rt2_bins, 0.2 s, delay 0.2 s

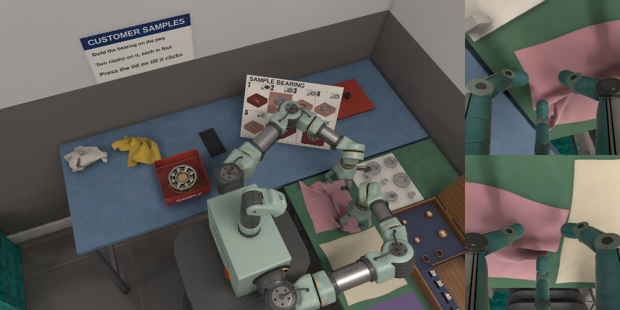R 498 9 53, 0 0 -100, -51 -86 0, 54, tips 0 -35 147, 30 17 147, -30 17 147. L 532 183 56, 0 0 -100, 7 -100 0, 44, tips 0 31 146, 25 -14 145, -26 -15 145. Base. Camera -200 -418 1560, 20 50 -84, 93 -36 1

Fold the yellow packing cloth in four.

0 128 128 127 128 128 128 158 128 128 128 128 128 128 128 128 128 128 128 126 128 128 128 158 128 128 128 128 128 128 128 128 128 128 128 128
